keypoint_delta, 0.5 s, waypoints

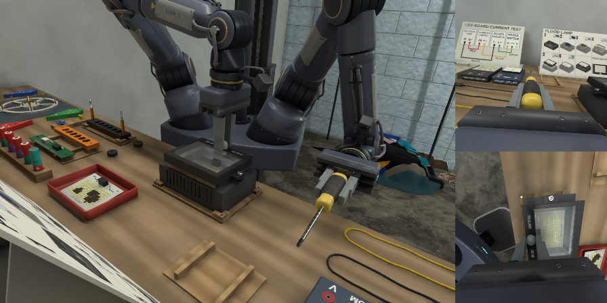R 3 263 596, -1 100 -1, -61 -2 -79, 19. L 193 287 445, -56 6 -83, -83 0 56, 29. Base. Camera 1163, 2 43 90, 100 -5 0

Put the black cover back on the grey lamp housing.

R500510501488499486511500515 L500500500524499484476499517 B500500500
